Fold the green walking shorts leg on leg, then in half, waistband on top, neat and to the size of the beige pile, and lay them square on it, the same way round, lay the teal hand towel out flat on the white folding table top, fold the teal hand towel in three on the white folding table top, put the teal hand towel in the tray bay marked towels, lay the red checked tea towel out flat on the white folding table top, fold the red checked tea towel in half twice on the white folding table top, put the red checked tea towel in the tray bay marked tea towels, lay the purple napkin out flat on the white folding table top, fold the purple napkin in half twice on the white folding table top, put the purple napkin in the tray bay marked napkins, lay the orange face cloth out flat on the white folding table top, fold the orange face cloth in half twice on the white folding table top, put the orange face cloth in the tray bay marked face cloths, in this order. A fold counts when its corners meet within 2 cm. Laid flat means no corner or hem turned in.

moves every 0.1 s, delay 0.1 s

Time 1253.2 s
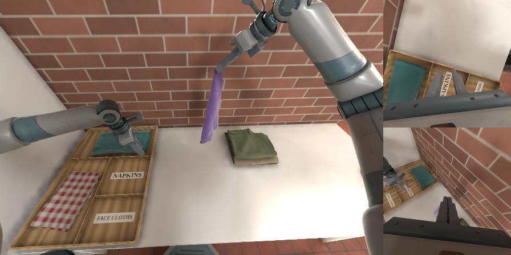C546 R527560387454578543568500573002e616557321 L435646349516598507546499411030e354572298 E502545

R534514507500504498500
R534515508500505497500
R533515508501504497500
R532515509501503496500
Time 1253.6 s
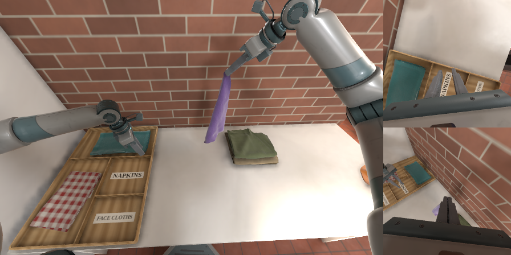C546 R536564390457579544571499571002e620559318 L435646349516598507546499411030e353572298 E502545

R531516509501502496500
R530518510501502495500
R526517508500502495500
R520514506
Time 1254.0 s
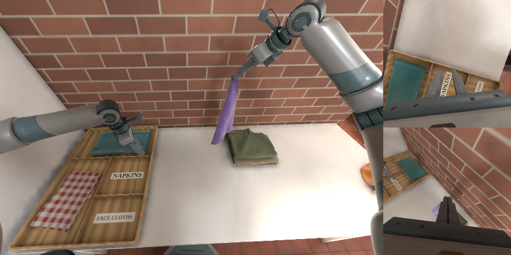C546 R546570394462580546572494569002e625561314 L435645350516598507546499411030e353572298 E502545

R513509503
hold
R503501499501500499500
hold
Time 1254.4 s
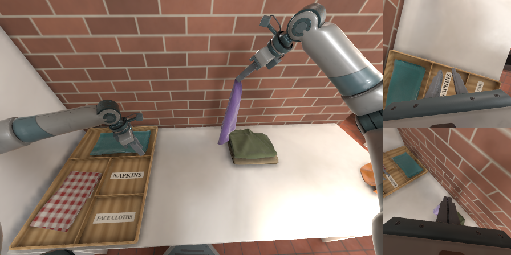C546 R549573395464581546573493568002e626562313 L435646349516599507546499411030e353572298 E502545

hold
hold
hold
hold
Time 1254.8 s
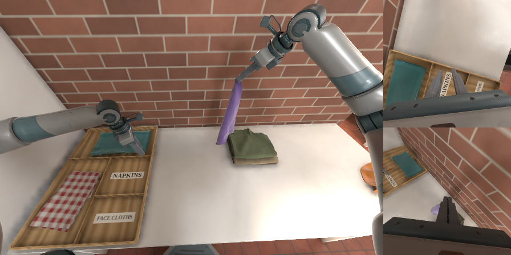C546 R549573395464581547573492568002e626562313 L435646350516599507546499411030e353572298 E502545

R499499499
R498499499
hold
hold
